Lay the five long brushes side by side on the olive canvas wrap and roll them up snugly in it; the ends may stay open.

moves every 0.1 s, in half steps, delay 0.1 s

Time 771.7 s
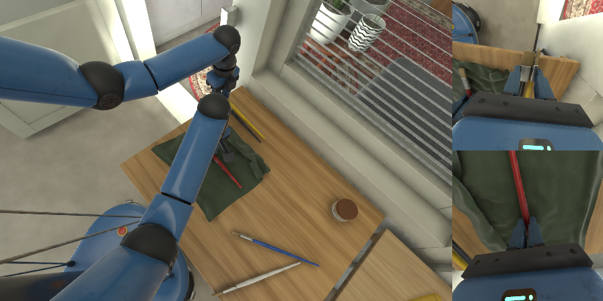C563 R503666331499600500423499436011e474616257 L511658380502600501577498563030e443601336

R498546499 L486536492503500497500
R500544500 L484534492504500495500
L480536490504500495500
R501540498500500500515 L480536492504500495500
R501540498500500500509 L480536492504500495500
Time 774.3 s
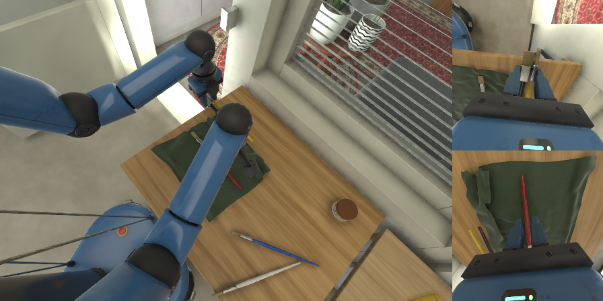C563 R513657317499600500430499429020e476620249 L500656376511599508577486563030e428615326

hold
R500540500
hold
L499540497
hold
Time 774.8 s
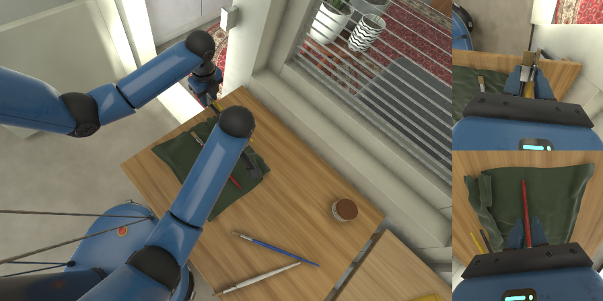C563 R514657316499600500430499428020e476620248 L500656376511599508577486563030e428615326

Re499490497 L500542500e500490500
Re497480497 Le498480499
R500542500e498474495 Le498474499
Re498472495 Le496470499
Re498468495 Le498466499
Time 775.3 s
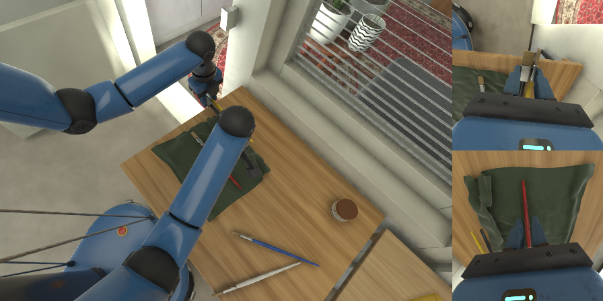C563 R514657316499600499430499428020e476616248 L500656376511599508577486563030e428611326

Re498464495 Le498464499
Re498462495 Le498462499
Re497462497 Le500460500
Re499460497 Le500460500
Re499460497 Le502458501
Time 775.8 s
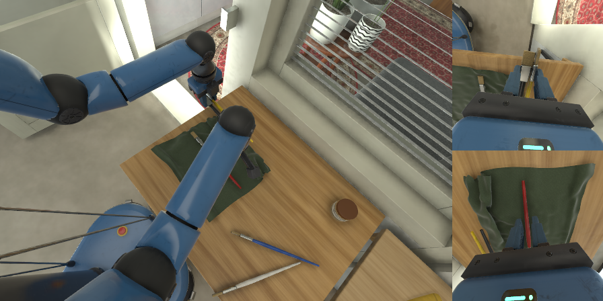C563 R514657316499600499430499428020e475606247 L500656376511599508577486563030e428601326

Re500460500 Le504458501
R498538499e500464500 Le504462501
Re500470500 L500536500e504468501
Re500476500 Le504474501
Re502480501 Le502480501
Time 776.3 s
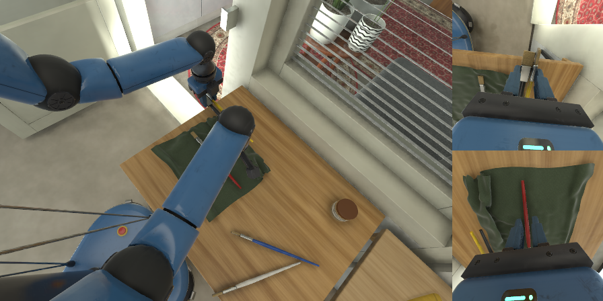C563 R514657316499600499430499428020e475596247 L501656376511599508577486563030e429590326

R500538500
hold
hold
hold
hold
R508534475500494500500
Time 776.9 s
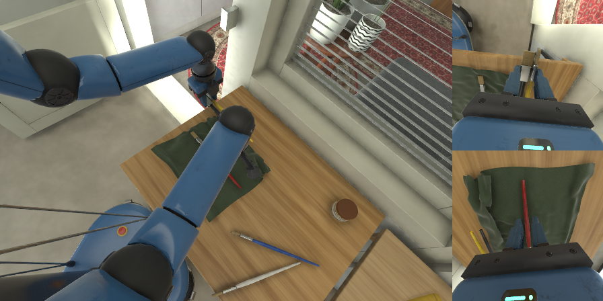C563 R514657316499600500430499428020e476594247 L500656376511599508577486563030e429588327

R517530451500488500500
R520532433502484501500
R524534423500480500500
R527538416500478500500
R527540414500478500500
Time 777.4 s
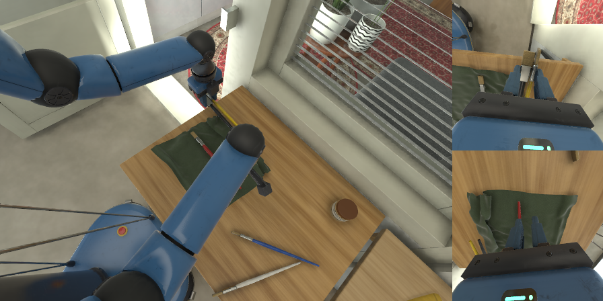C563 R518655302499600500439499421020e473597237 L500656376511599508577486563030e429588327

R525540415498480499500
R523540419498480499500
R521542424500482500500
R518546432500486500500
R515548441499488497500
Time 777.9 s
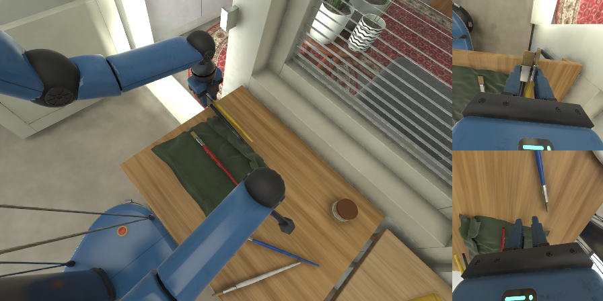C563 R525655280499600500456500410020e467600225 L500656376511599508577486563030e429588327

R512548453499490497500
R509550465498494499500
R510550476500496500500
R507552483500496500500
R503552488
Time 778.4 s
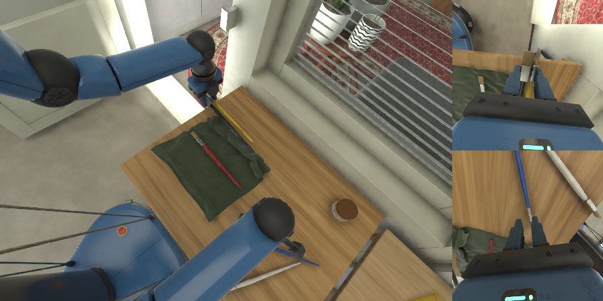C563 R529658268499600500463500407020e464600220 L500656376511599508577486563030e429588327

R501550492
R500548496
hold
hold
hold
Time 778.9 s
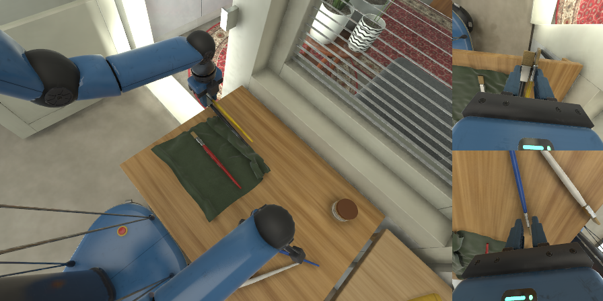C563 R529660266500600500464500407020e464600220 L500656376511599508577486563030e429588327

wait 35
R501548503
R501556503
R501556503
R500556500500500500503
R500552500
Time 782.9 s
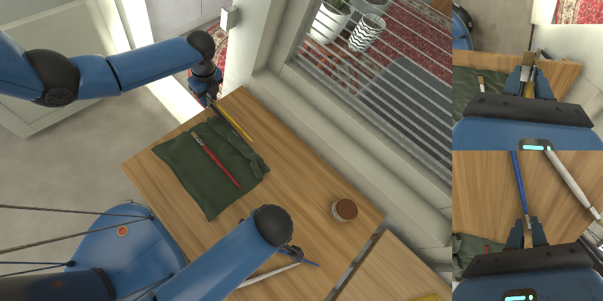C563 R529663267499600500464500407020e464600221 L500656376511599508577486563030e429588327

R499546497
R500542500
R500540500500500500496
hold
R500540500500500500477
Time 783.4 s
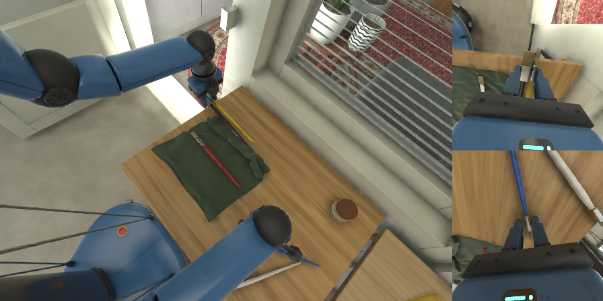C563 R529665267499600500464500407023e465600221 L500656376511599508577486563030e429588327

hold
hold
hold
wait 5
R500534500
R499528502
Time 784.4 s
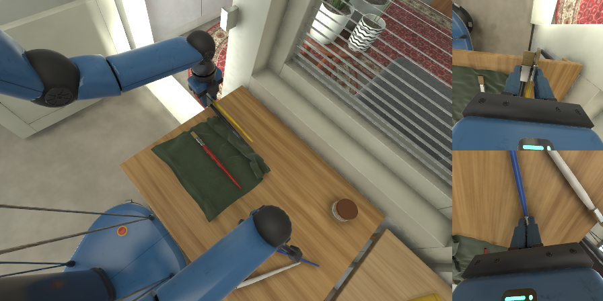C563 R529665267499600500464500407007e465600221 L500656376511599508577486563030e429588327

R497524503500502500500
R495524507
R495524513500504500500
R492524520500506500500
R490524526500506500500
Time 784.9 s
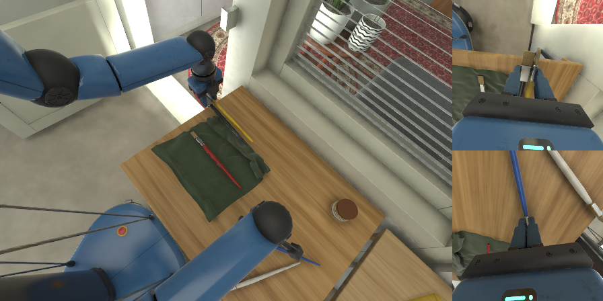C563 R529661269500600500462500407007e464600221 L500656376511599508577486563030e429588327

R489524532500508500500
R486524540500510500500
R484524545500512500500
R481526553500512500500
R478526560502514501500
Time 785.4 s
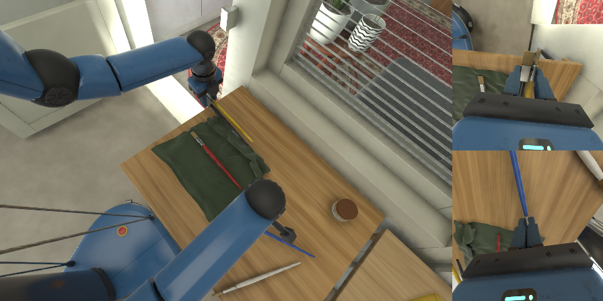C563 R525657278500600500454500411007e466600224 L500656376511599508577486563030e429588327

R476528568502514501500
R473532575499516502500
R471534579499516502500
R470534581502516501500
R468536582502516501500
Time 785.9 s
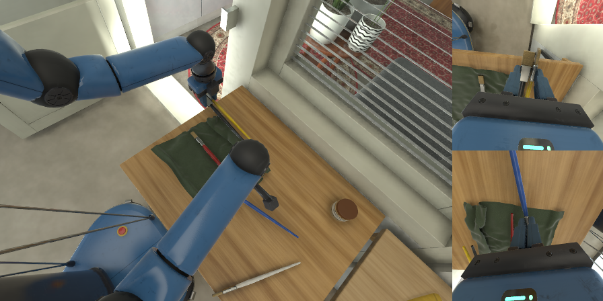C563 R518655297499600499442499418007e471598234 L500656376511599509577486563030e429588327

R465538583500514500500
R464540580500514500500
R464540576502514501500
R465542572502512501500
R467544569501510498500
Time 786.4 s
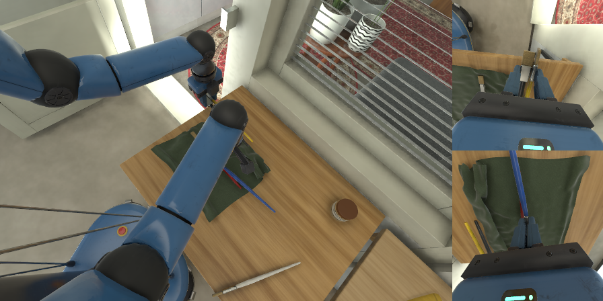C563 R509654320499600500431499428007e474594249 L500656376511599508577486563030e429588327

R470546561501508498500
R472548555502508501500
R477548549502508501500
R479546543500506500500
R483548536500504500500
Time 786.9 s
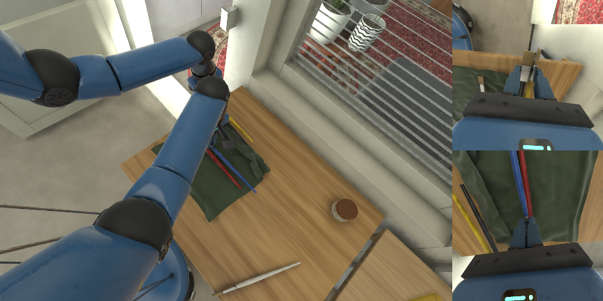C563 R501657336499600500425500434007e475586263 L500656376511599508577486563030e429588327

R486550531
R489550522502502501500
R492550516
R494550510500502500500
R495548507
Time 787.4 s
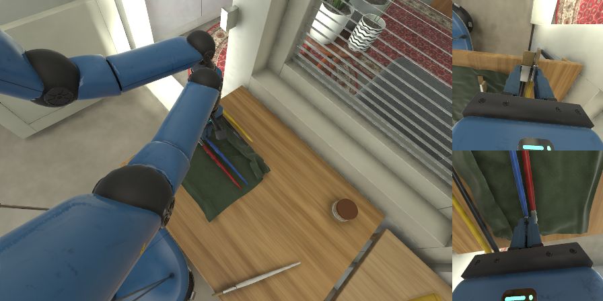C563 R497660344499600500423500436007e475580272 L500656376511599508577486563030e429588327

R497548503
R499546502
R499542502
R500540500
hold
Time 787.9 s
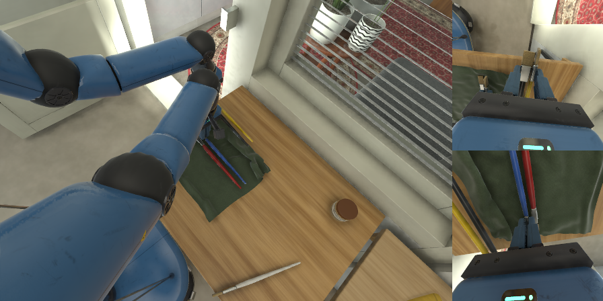C563 R497662345499600500423499436007e476578274 L500656376511599508577486563030e429588327

hold
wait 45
R498544499
R496550499500502500500
R496550499
R499548497e500492504
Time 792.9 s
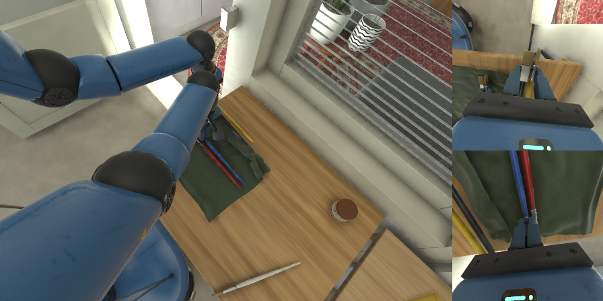C563 R496663345499600500423499437007e476578275 L500656376511599508577486563030e429588327

R499546497
R499542497
hold
R498540499
hold
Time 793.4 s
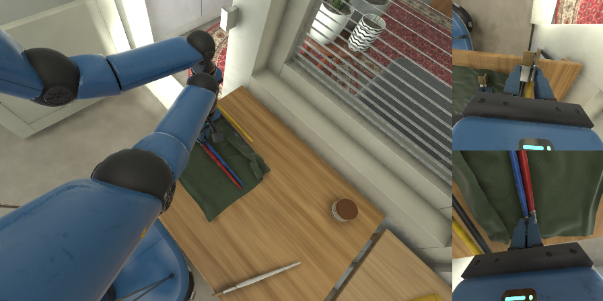C563 R496664344499600500422499437007e476577275 L501656376511599508577486563030e429587327

hold
hold
R501540498500500500514
R501540498500500500510
hold
hold
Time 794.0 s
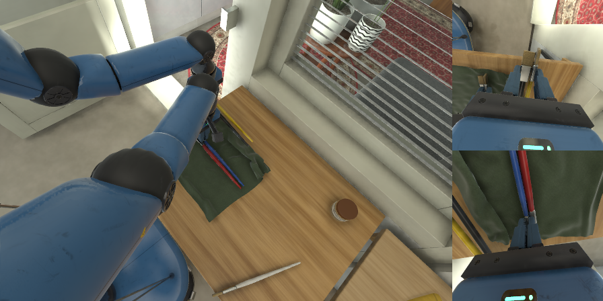C563 R496665344499600500423499437007e476577275 L500656376511599508577486563030e429587327

hold
hold
hold
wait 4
R500534500
R501530498500498500500
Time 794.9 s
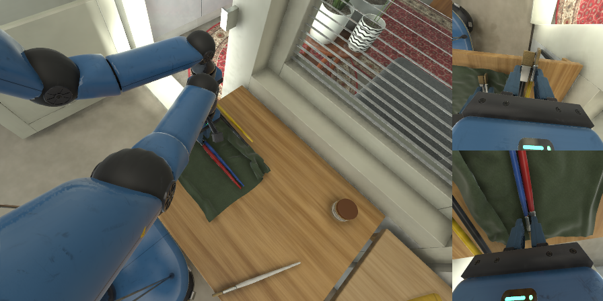C563 R496664344499600500423499437017e476577275 L500656376511599508577486563030e429587327

R502528494
R503526493500498500500
R504524491500496500500
R504526484500496500500
R505524481500494500500
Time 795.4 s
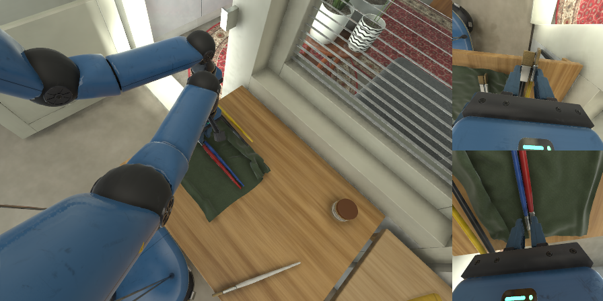C563 R497661342499600500424499435017e475580271 L500656376511599508577486563030e429587327

R506524474500492500500
R509524467500492500500
R514526460500490500500
R516528455500486500500
R516530448500484500504
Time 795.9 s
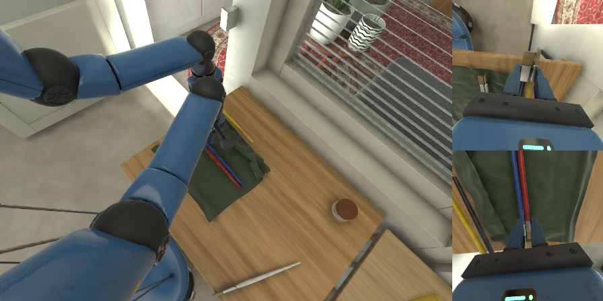C563 R499657334499600500430500429017e474587261 L500656376511599508577486563030e429587327

R518530438500482500500
R518530432498480499500
R521532424498480499500
R521534420500478500500
R521536414500476500500
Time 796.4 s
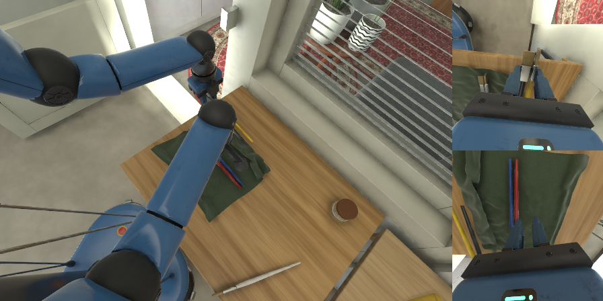C563 R505654315499600500444500417021e472595245 L500656376511599508577486563030e429587327

R521536407498474499500
R522536406498472499500
R520538405500472500500
R518540406500474500500
R518542404498472499500
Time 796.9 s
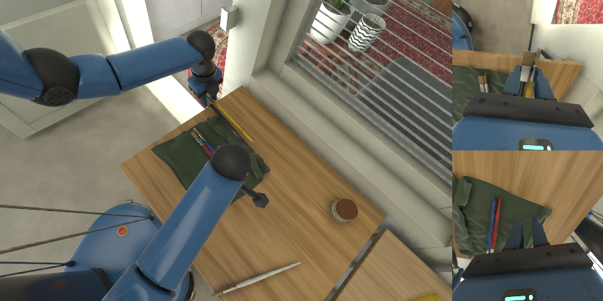C563 R511653290499600500467500406021e465599226 L500656376511599508577486563030e429587327

R518542406498472499500
R515542407500474500504
R513542413500476500500
R511544416498476499500
R509544422498476499500
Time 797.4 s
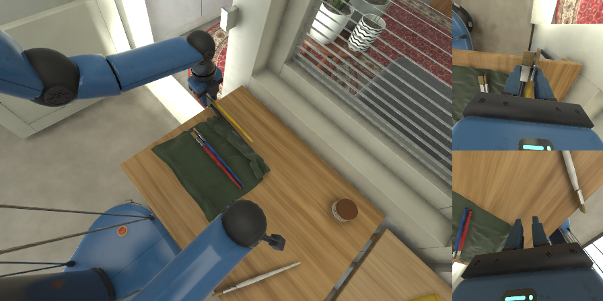C563 R515653265499600500491500400021e455600213 L500656376511599508577486563030e429587327

R507546428499478497500
R505548433499482497500
R502548441498484499500
R502548447498486499500
R503546454500488500503
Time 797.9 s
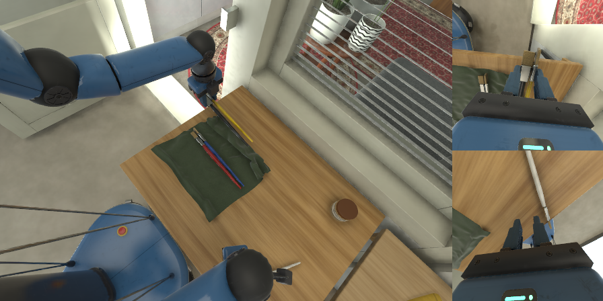C563 R516655247500600500510500401025e445599209 L500656376511599508577486563030e429587327

R502546462500490500500
R503546471498492499500
R500546478498492499500
R498546482500494500503
R499546487500496500503
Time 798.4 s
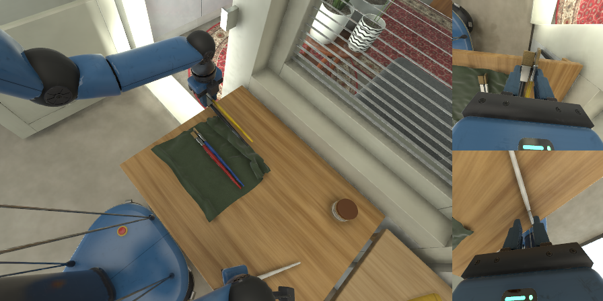C563 R516657238500600500519500402025e441598210 L500656376511599508577486563030e429587327

R499546491500498500503
R500546496500500500495
R499544497
hold
R501540498498500499505
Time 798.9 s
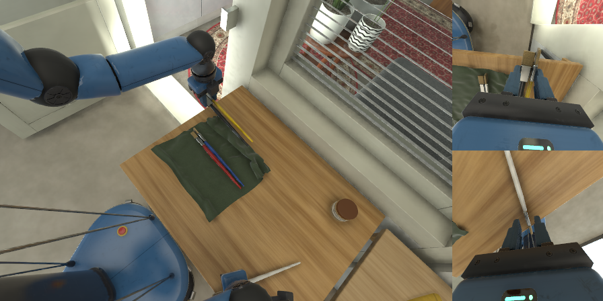C563 R516659236499600500520500402026e440598210 L500656376511599508577486563030e429587327

hold
hold
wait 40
R500548504
R502558507500502500503
R502562505
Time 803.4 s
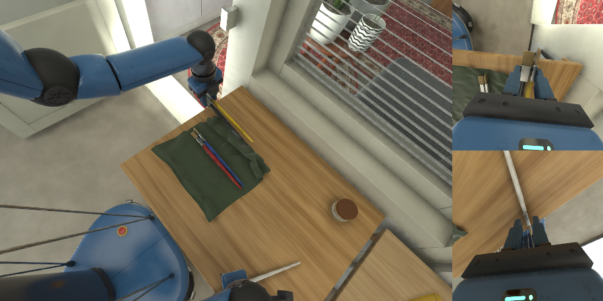C563 R516659236500600499520499402023e441598210 L500656376511599508577486563030e429587327

R502562501502500501492
R500558500
R500552500
hold
hold
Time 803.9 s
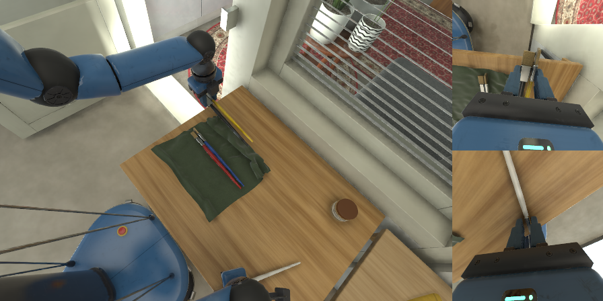C563 R517665237499600500519500402015e442598211 L500656376511599508577486563030e429587327

R500538500500500500496
hold
hold
R500540500500500500497
hold
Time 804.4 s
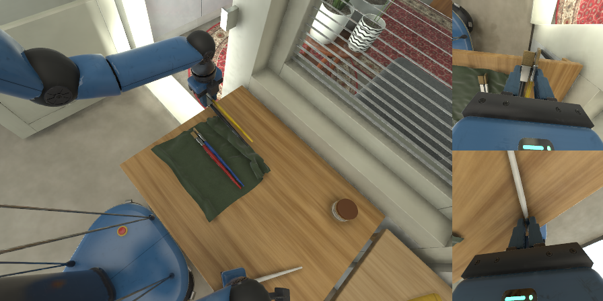C563 R517665237499600500519500402011e442598211 L500656376511599508577486563030e429587327

hold
hold
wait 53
R499536502
R499532504500502500500
R498528506500504500500
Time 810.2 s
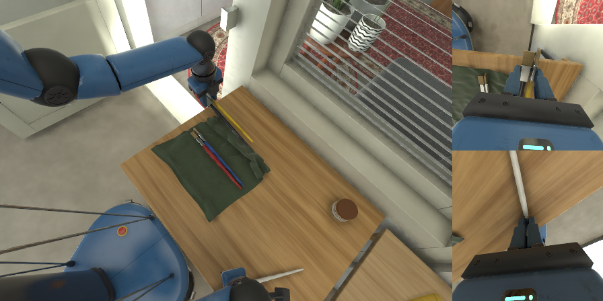C563 R517665237499600500519500402008e442598211 L500656376511599508577486563030e429587327

R499526508500504500500
R500526511500506500500
R499526514500508500500
R498526523500510500500
R495526530500512500500
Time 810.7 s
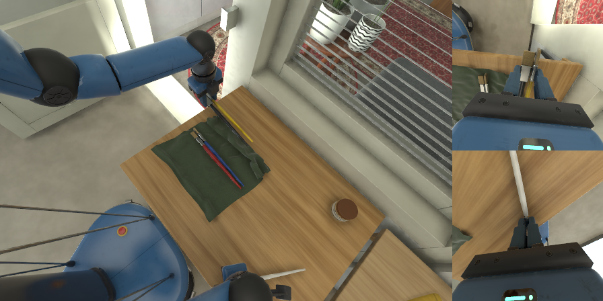C563 R516661240499600500514500401008e442598210 L500656376511599508577486563030e429587327

R492524536500514500500
R492524542500516500500
R493526551500518500500
R490526558500520500500
R489528567502522501500
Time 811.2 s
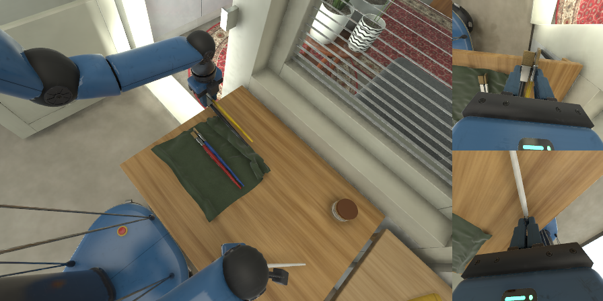C563 R515657251499600499500499400008e446599209 L500656376511599508577486563030e429587327

R487532572502524501500
R486532578500526500500
R485532582500528500500
R483534586502528501500
R481536587502528501500
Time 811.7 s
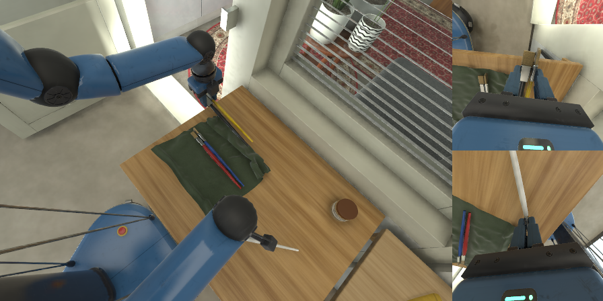C563 R511655271500600499476499403008e456600213 L500656376511599509577486563030e429587327

R477536590502528501500
R477538592500528500500
R477540590500526500500
R476540589502524501500
R474542587502524501500
